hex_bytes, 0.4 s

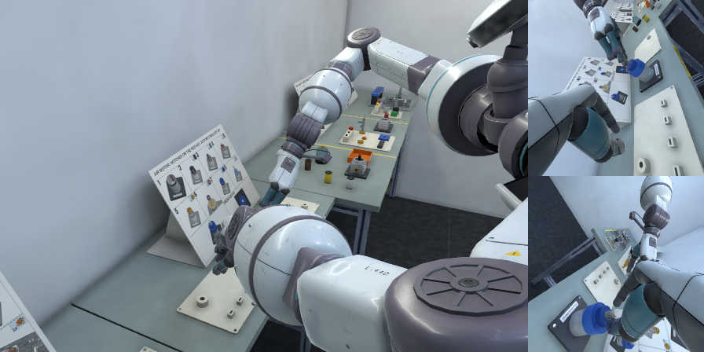R 20 555 924, -43 90 -2, -22 -13 -97, 13, tips 21 35 153, 23 81 155, 9 54 92. L -91 569 715, -45 88 15, 3 18 -98, 4, tips 22 -40 153, 24 -76 155, 8 -54 93. Camera 684, 1 44 90, 100 -2 0

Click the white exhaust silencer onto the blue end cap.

7646785B8816812816E468008008008008008008017FC812800800800800800800F6F800800800800800800800800800
